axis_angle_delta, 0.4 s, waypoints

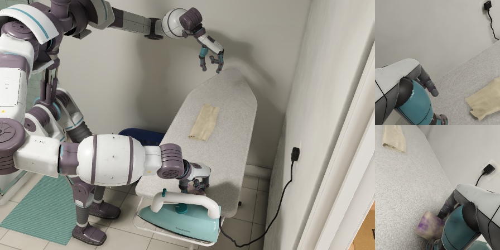R 735 -340 900, 0 0 -100, 63 78 0, 28, tips 22 24 153, 22 91 155, 9 54 82. L 643 301 1069, 0 0 -100, -100 0 0, 27, tips 22 -25 153, 22 -91 154, 9 -54 93. Camera 911 -1093 1755, -22 78 -59, 96 27 1

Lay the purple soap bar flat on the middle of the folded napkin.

right position: 0.1 0.1 1.4; rotation: -0.11 -0.52 0.85 0.1; gripper: 1.4; thumb: 0.1 1.4 -0.2; index: 0.2 -1.4 -0.2; middle: 0.0 0.2 -0.3
left position: 0.0 0.0 0.0; gripper: 2.8; thumb: 0.0 0.1 0.1; index: 0.0 0.1 0.1; middle: -0.1 0.0 0.1
